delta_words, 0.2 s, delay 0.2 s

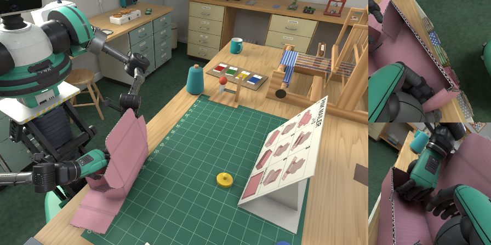R -253 658 536, 25 91 31, 57 -40 72, 56, tips 15 12 124, 21 82 125, 4 82 125, -13 83 122, -28 85 109. L -212 719 689, 8 95 30, 31 -31 90, 5, tips 16 -30 125, 20 -50 124, 4 -50 122, -11 -47 115, -27 -68 109. Base. Camera 1615, 2 64 77, 100 -3 0

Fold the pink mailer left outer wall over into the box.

R left 1 up 22 near 3 tipaway 1 cw 6 tipright 1 close 1t501500501i500500500m500500500r500500500 L right 1 down 7 away 3 tipaway 1 close 5t501485496i500508497m500503499r500502499l500500500
